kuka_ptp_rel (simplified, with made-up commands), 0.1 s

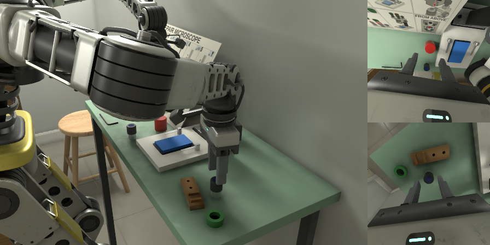R joints 83 70 -102 111 80 -73 -126, 383 -321 66, 0 0 -100, 18 98 0, 44. L joints 98 21 -108 108 -86 70 -97, 374 27 126, -1 -5 -100, -3 -100 5, 54. Torso joints 408. Base. Camera 78 -847 484, 36 82 -44, 92 -40 -1

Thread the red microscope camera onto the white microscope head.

R: PTP_REL {A1 -0.05, A2 0.07, A3 -0.02, A4 0.07, A5 -0.07, A6 0.06, A7 0.02}
L: PTP_REL {A1 -1.11, A2 -1.43, A3 -1.10, A4 -0.92, A5 -1.73, A6 -0.36, A7 0.14}
